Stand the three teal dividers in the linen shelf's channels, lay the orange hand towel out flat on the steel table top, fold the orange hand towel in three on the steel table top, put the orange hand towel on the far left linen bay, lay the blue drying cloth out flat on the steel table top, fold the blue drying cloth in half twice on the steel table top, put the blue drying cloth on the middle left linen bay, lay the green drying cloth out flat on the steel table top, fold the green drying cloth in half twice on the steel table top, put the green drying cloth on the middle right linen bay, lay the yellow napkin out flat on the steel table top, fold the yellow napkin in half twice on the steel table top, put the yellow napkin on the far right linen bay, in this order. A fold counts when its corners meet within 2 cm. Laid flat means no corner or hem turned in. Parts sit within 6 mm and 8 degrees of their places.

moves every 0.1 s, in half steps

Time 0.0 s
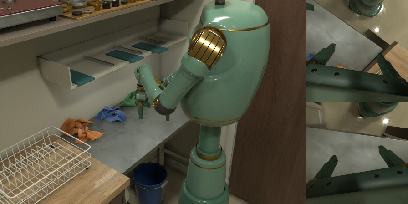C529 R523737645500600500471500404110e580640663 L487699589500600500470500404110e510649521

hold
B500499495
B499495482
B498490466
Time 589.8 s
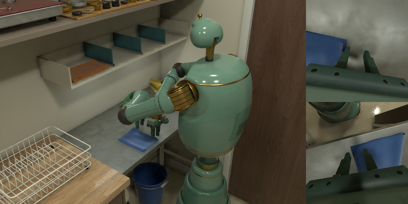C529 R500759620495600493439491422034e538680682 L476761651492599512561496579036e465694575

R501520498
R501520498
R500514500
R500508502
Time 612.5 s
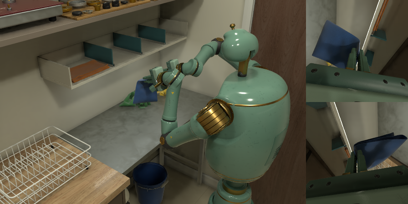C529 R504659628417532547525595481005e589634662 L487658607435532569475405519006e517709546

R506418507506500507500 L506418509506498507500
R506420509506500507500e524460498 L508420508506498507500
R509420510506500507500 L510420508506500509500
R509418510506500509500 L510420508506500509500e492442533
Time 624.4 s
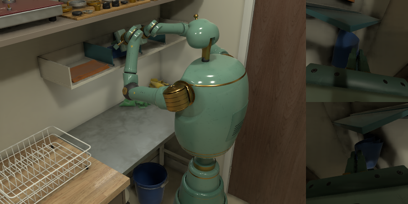C529 R458637692422545543536589472005e561628705 L441636672439545565464411528006e470675601

R517518487497500497500 L517518487498500499500
R517516485500500500500 L518516489498500500500
R515516486 L520516489500500502500
R515516486503500503500 L519520487503500503500
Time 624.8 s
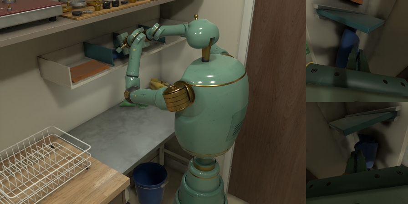C529 R461641690422545543536589472005e562628707 L445640669439545565464411528006e472680601

R517516485 L517520487503500503500
R515518488503500503500 L515518488
R515518488503500503500 L514516488503500503500
R515518488503500503500 L514518488
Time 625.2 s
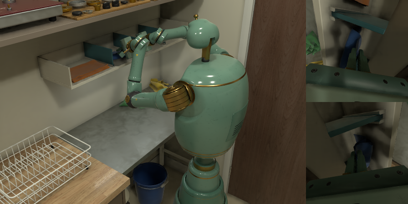C529 R464644687421542544534590474005e564630708 L449644667438543566466410526006e473686599

R517518487503500503500 L513518486503500503500
R515518488503500505500 L514518488503500505500
R514516488506500507500 L514516490506500507500
R514518488508500508500 L514518490506500509500
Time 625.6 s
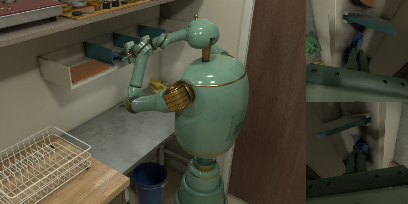C529 R468649685419537545530593477005e565632709 L452649664436537568470407523006e473692595

R512518489508500508500 L512518489506500509500
R512516491506500509500e500506502 L510518489506500509500
R510514491506500507500 L510516491506500507500
R509512494503500505500 L511510493505500505500
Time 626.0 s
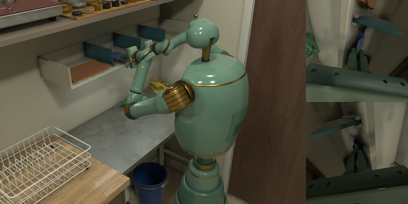C529 R470652683417530547524595482005e565634710 L454652662434530569476405518006e472697589

R507508494503500505500 L507508494503500503500
R503504497
L502500500500500502500
R502500500
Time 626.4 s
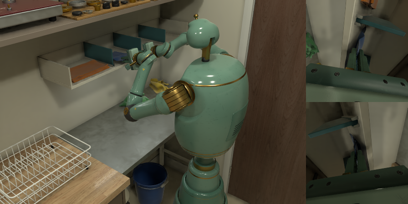C529 R471654682416527547522596483005e565635710 L455654662434527570478404517006e472698588

hold
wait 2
L500500498
L498500499
hold
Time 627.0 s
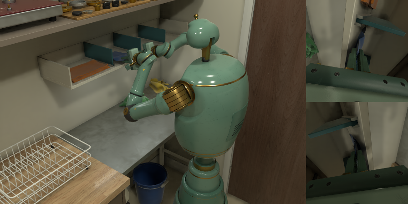C529 R471654682416527547522596483005e565635710 L455654662433527570479404517006e471698587

hold
hold
R498500500 L500500500
R497502503 L497502503
R493504506 L493504506
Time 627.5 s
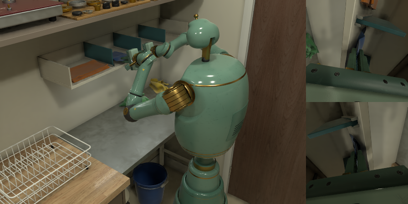C529 R471654682416527547522596483005e565635710 L454654662433527570479404517006e471698587

R490504509 L491504506
R488504511 L490504509
R488504511 L488502511
R488502509498500499500 L486498512500500498500
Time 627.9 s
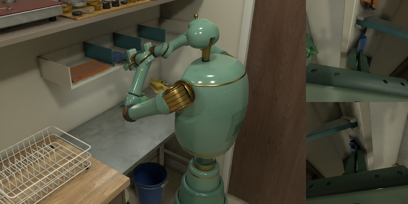C529 R468655685416527547522596483005e564637711 L452655664433527570478404517006e470697586

R488500509497500497500 L486498510497500497500
R488500509 L488500509
R490500509500500498500 L490500509498500499500
R491500504 L493498506500500498500
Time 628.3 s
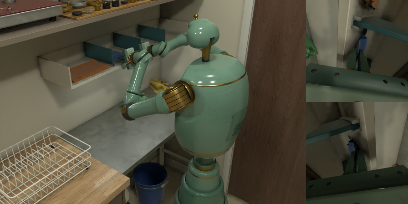C529 R465655687417530547524595482005e564637710 L449655666434530569477405519006e469695587

R495498503500500498500 L495498503
R498498500
hold
hold
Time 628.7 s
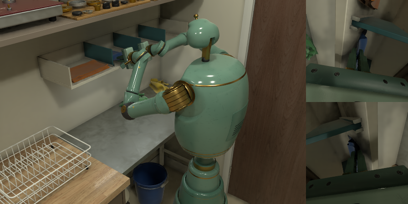C529 R464655687417530547525595481005e563637710 L448655667434530569476405519006e469695587

R500496500500500500507
R500494500500500500519
R500492498
R501498498
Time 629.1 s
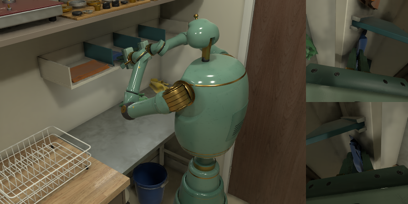C529 R464654688417530547524595482023e563636710 L448655667434530569476405519006e469695587

R501498498
hold
hold
R504498499
R509498496
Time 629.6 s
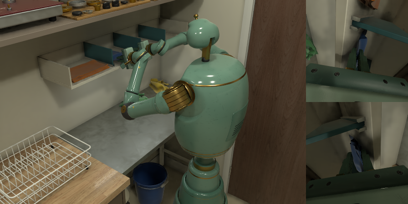C529 R464654687417531547525595481024e564636710 L448655667434530569476405519006e469695587

R513498493
R516498490
R518498489
R520498489
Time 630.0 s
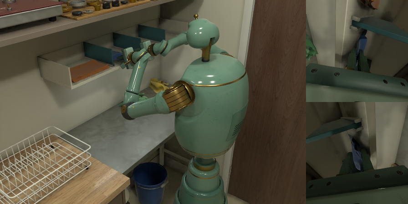C529 R468654685417530547525595482024e565636710 L448655667434530569476405518006e469695587

R520498489
R520498489
R518500489
R516500490
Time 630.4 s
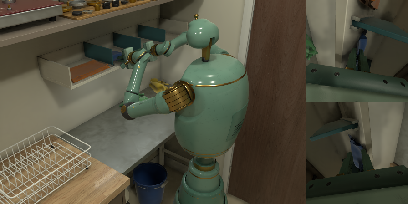C529 R472654683417530547524595481024e566635711 L448655667434530569476405518006e469695587

R513500493
R509500494
R505500497
hold
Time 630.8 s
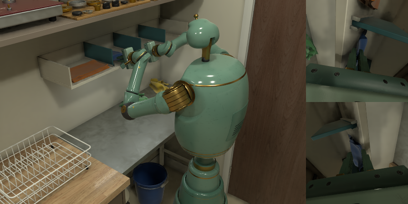C529 R474654682417530547524595481024e567635711 L448655667434530569476405518006e469695587

hold
L501496498500500500506
L501492498500500500518
L500492500
L500494500
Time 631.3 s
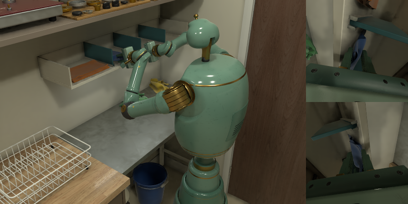C529 R474654682417530547525595481024e567635711 L448654667434530569476405519024e469694587

hold
hold
hold
L503498497
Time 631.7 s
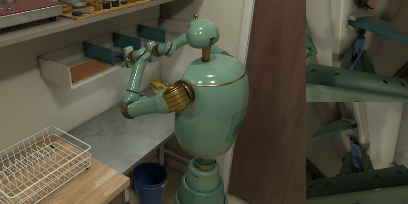C529 R474654682417531547525595481024e567635711 L448653667434530569476405519024e469694587

L506498492
L510500489
L513500486
L516500483
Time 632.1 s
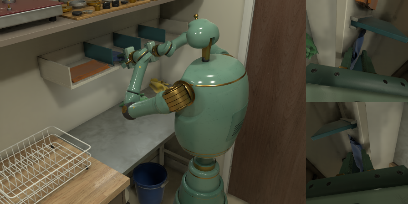C529 R474654682417531547525595481024e567635711 L450653664434530569476405518024e469695588

L516498481
L516498483
L514500484
L514500484
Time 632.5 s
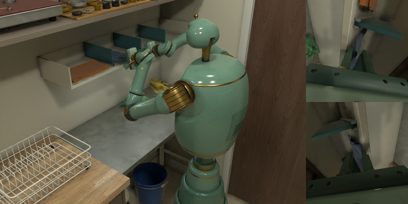C529 R474654682417531547525595481024e567635711 L453653661434530569476405518024e472698588

L513500486
L512500489
L508500492
hold
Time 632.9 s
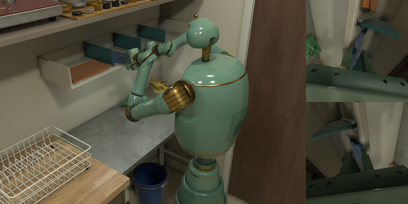C529 R474654682417531547525595481024e567635711 L456653659434530569476405518024e473699589

hold
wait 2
L502502500
L504508499
L503512497
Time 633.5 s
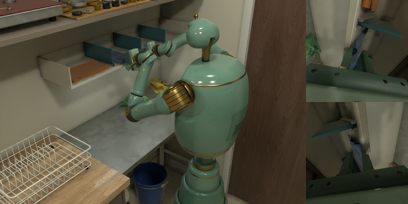C529 R474654682417531547525595481024e567635711 L456654659434530569476405519024e474700588

L503512495
L505508495
L509504494
L513500493
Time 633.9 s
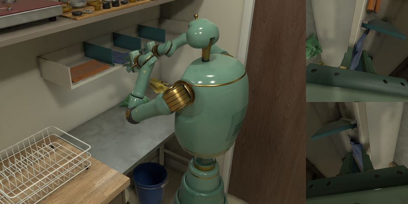C529 R474654682417531547525595481024e567635711 L456656658434530569476405519024e474701587

L514498490
L514498488
L514500488
L514500488
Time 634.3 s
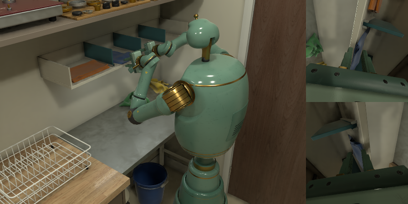C529 R474654682417531547525595481024e567635711 L459656656434530569476405518024e477703588

L510500491
L507498494e501498504
Re501492498
R500498500
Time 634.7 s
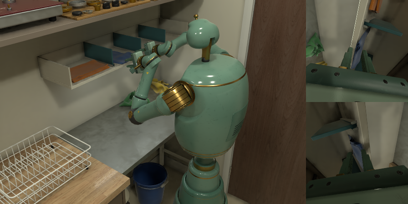C529 R474654682417531547525595481024e567634711 L461656654434530569476405519024e477703589

hold
R501498498498500500503 L500498500500500500503
R509494494498500499500 L500494500498500499500
R515490488497500497492 L500486500497500497492
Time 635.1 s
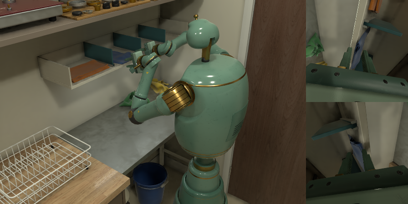C529 R474653682417531547525595481027e567633711 L461656654434531569476405519027e478703590

R519486485497500495500 L502478500497500495500
R519482485496500493496 L502474500494500493492
R517480485494500493500 L502470500494500491500
R514480488492500492497 L500468502494498491497
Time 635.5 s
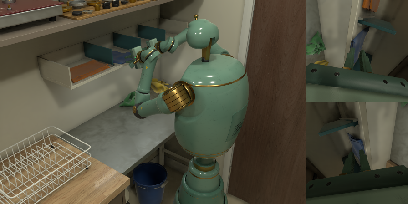C529 R478650679419536546529593478015e568629710 L461651655436536568472407522014e484699599

R505478495491500490500 L497470505492498492500
R496476501491500488500 L495472505491500490500
R487476505491500488500 L490474511491500488500
R480476511491500488497 L486476516491500488497e516452531
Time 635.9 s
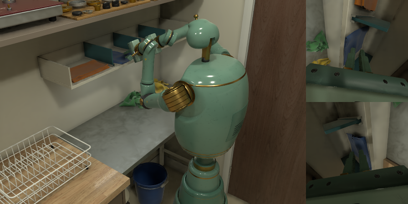C529 R477645679422546543537588471012e569625708 L460644656440546565463412529011e493691610

R475480517491500488500 L478480520491498490505e494456518
R471486518491500488500 L477486522491500490507e484462510
R471494516491500490500 L477494522493500489500
R473498515492498492500 L478498520493502489500
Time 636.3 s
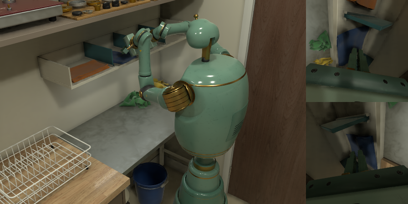C529 R471642682427556539545582465007e566624706 L455642661444556561456417535004e491682613

R477498516492498492500 L480498518493502489500
R477498516490498492493 L481498521495502489495e472476495
R475502515492498494500 L481502521496502491500e457478484
R475502515494498493500 L478504518496502493500e456482480
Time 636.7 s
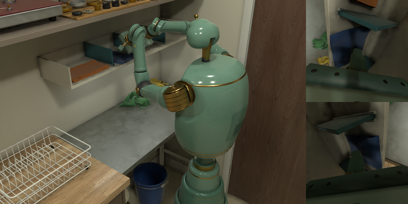C529 R467642686430562535550577461000e563626705 L451642665449562560450422539000e485676612

R482500511495498495500 L483502513499502494500e463484483
R489500507496498499500 L487500507499502496500e471488485
R495500503 Le483492492
R499500502500500500500
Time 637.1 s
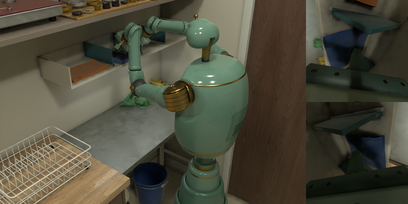C529 R463643688431566531553575459000e561627705 L447642668453566559448425541000e479673609

hold
R502498500
L502500500
L504504501
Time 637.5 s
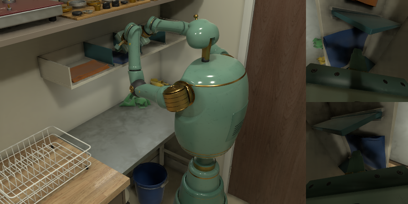C529 R463643688431566531553574459000e561627705 L447642668453565559448425541000e479674609

R504500501 L509506502502500501500e491508490
R505500503 L513510503503500503500e486514485
R507498504500500502500 L515514502503500505500e485518483
R507498504502500501500 L513518503503500505500e488524485
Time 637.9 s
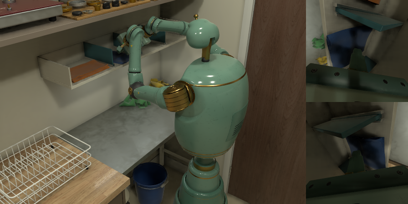C529 R463643689431565531552575459000e562627706 L449645669451563560450423539000e477676606

R508498506502500501500 L511518503505500505500
R508500506502500501500 L509522504506500507500
R507498504501500504500 L507522504506500507500
R507500502500500502500 L505522503503500505500
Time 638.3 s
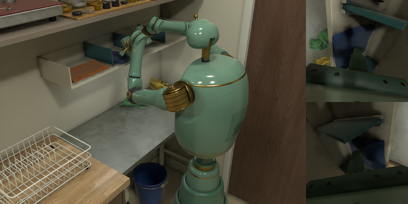C529 R465643690430564532551576460000e564628707 L451650670447558562453419536000e475682603

R507500502 L504522501503502503500
R507498502 L499522502
R504498501 L497520503
R504500501 L496518501500500500500
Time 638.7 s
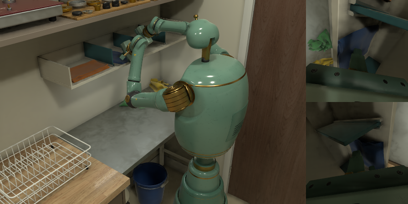C529 R466643691430564532551576460000e565628708 L451654671447556563455418535000e473686600

L496512501
hold
hold
R502498500 L502500500
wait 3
L500500500
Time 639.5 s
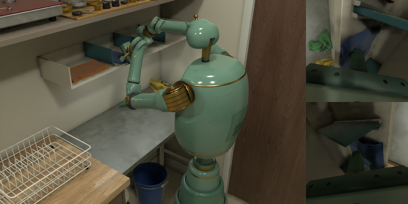C529 R466643691430564532551576460000e565628708 L451656671447556563455418535000e473687598

L498500500
L495500503
L491500506
L491500506
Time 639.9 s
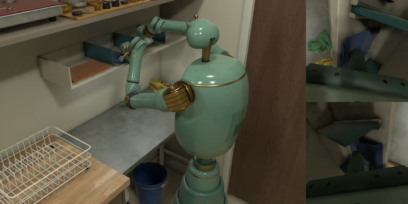C529 R466643691430564532551576460000e565628708 L449656672447556563455418535000e472686598

L491500506
L489500507
L490500509
L492500508
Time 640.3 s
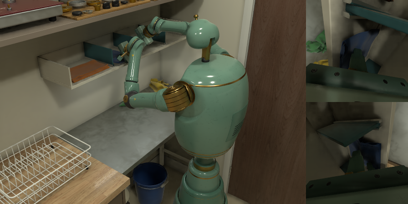C529 R466643691430564533551576460000e565628708 L447656674447556563455418535000e471685598

L491500506
L493498504
L497498503
L499500502
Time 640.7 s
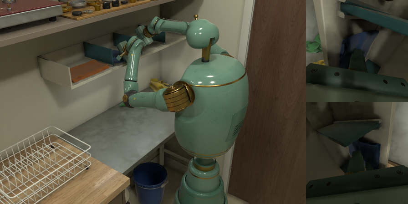C529 R466643691430564532551576460000e565628708 L446656675447556563455418535000e470684598

hold
hold
L501494498500500498500
L500488498497500497500
L500480498494500493500
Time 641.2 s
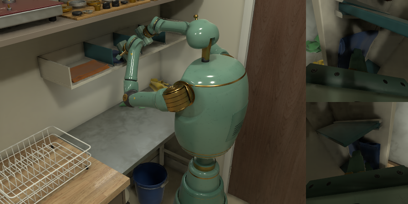C529 R466643691430564532551576460000e565628708 L446655675448558563454419536000e471683598

L501476496494500493500
L502472493494500493500
L502472493497500495500
L505472488
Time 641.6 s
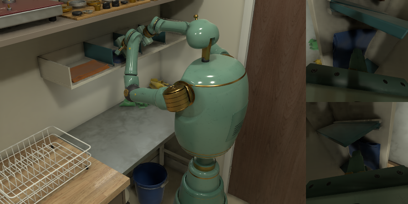C529 R466643691430564533551576460000e565628708 L446650674451562561450423539000e472677602

L509472485
L510476481e499486502
L512480481e488484493
L510484481e485486491
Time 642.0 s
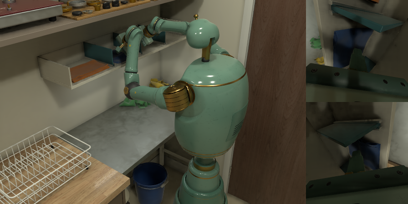C529 R466643691430564532551576460000e565628708 L448645670451563561450423539000e471674602

L507490486e490490494
Le495494497
hold
hold
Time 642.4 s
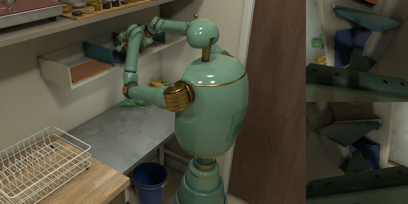C529 R466643691430564532551576460000e565628708 L449643668451563560450423539000e470673602

R496500499500500502500
R489502499
R485502500502500501500
R482504501503500503500
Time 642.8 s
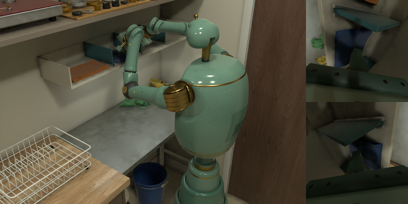C529 R464643691429562533550577461000e564628707 L449643668451563560450423539000e470673602

R480508501503500503500
R480510503503500503500 L502498500
R482508503503500503500
R484508500503500505500
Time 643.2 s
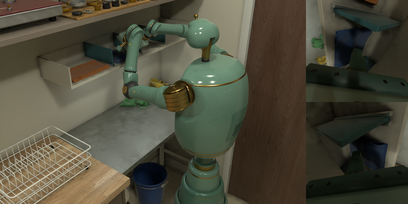C529 R459645692428560534548579463000e561630707 L449643668451563560450423539000e470673602

R485512500503500505500
R489512499503500503500
R494512500503500503500
R496514499503500503500
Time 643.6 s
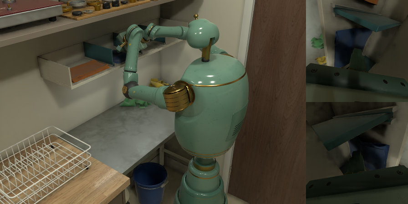C529 R457649692426557536546582465000e559633707 L449643668451563560450423539000e470673602

R498514500
R500516502
R502518501
R502518500
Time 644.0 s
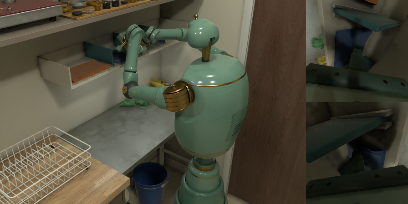C529 R457652692426557536545582465000e559635707 L449643668451563560450423539000e470673602

R501518498
R503518497
R503516495
R501518496
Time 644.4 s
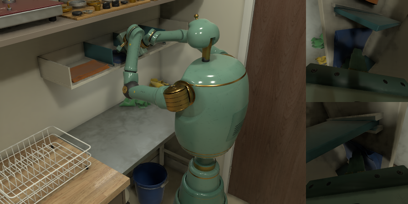C529 R457656691426556536545582465000e560637708 L449643668451563561450423539000e470673602

hold
hold
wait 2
R500498498
R500490498
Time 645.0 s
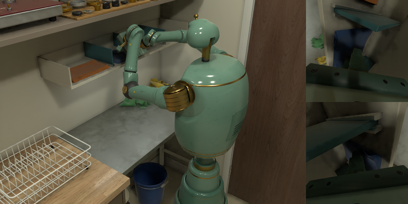C529 R457656691426556536545582465000e559637708 L449643668451563560450423539000e470673602

R500482500
R502474500
R504472499
R504472499
